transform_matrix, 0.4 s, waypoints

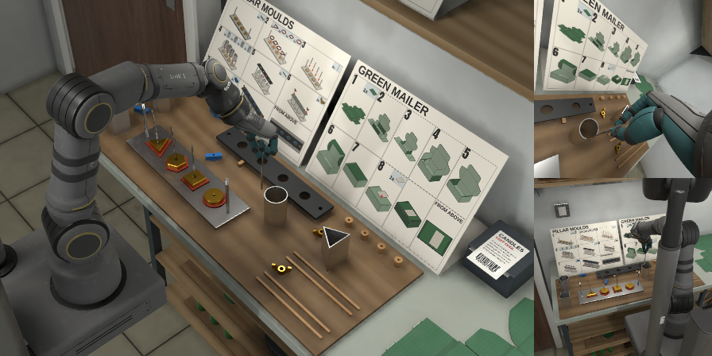R 477 -42 215, 1 -1 -100, 56 -83 2, 0, tips 13 30 104, 14 45 105, 6 37 61. Base. Camera -308 -939 1349, 47 53 -71, 75 -66 1
matrix: 0.831 0.557 0.012 0.477 0.557 -0.830 -0.014 -0.042 0.003 0.018 -1.000 0.215; gripper: 0.000; thumb: 0.013 0.030 0.104; index: 0.014 0.045 0.105; middle: 0.006 0.037 0.061
base: 0.000 0.000 0.000

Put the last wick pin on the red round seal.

matrix: 0.861 0.509 0.001 0.431 0.509 -0.861 -0.013 0.057 -0.006 0.012 -1.000 0.182; thumb: 0.013 0.032 0.105; index: 0.014 0.042 0.105; middle: 0.006 0.037 0.060
